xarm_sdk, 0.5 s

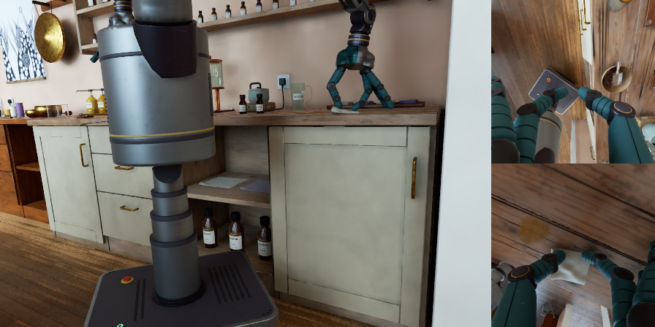R 760 88 934, -15 8 -99, 91 -38 -17, 37, tips 0 -33 232, 37 165 206, 0 33 234, -37 164 206. L -120 602 1176, 0 1 -100, 79 61 0, 22, tips 0 27 232, 37 -160 210, 0 -24 234, -37 -164 207. Camera -14 -1203 992, 24 95 -20, 97 -25 -5
right.set_servo_cartesian([759.5, 88.2, 934.0, -170.3, -0.9, 67.3])
right.set_gripper_position(158)
right.move_thumb(0.0, -33.1, 232.0)
right.move_index(36.8, 164.5, 206.1)
right.move_middle(0.0, 32.7, 234.2)
right.move_ring(-36.8, 164.3, 206.1)
left.set_servo_cartesian([-119.7, 601.7, 1176.1, 179.9, -0.5, 127.5])
left.set_gripper_position(93)
left.move_thumb(0.0, 26.6, 231.5)
left.move_index(36.8, -160.5, 210.0)
left.move_middle(0.0, -23.8, 234.3)
left.move_ring(-36.8, -163.8, 206.8)

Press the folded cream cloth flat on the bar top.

right.set_servo_cartesian([757.5, 88.6, 932.0, -170.0, -0.8, 67.3])
right.set_gripper_position(214)
right.move_thumb(0.0, -35.4, 232.1)
right.move_index(36.9, 163.7, 206.5)
right.move_middle(0.0, 43.0, 236.7)
right.move_ring(-36.9, 164.1, 206.0)
left.set_servo_cartesian([-119.4, 601.8, 1176.2, 179.9, -0.5, 127.6])
left.move_thumb(0.0, 26.2, 231.6)
left.move_index(36.9, -165.5, 205.2)
left.move_middle(0.0, -23.2, 234.2)
left.move_ring(-36.9, -163.4, 206.7)
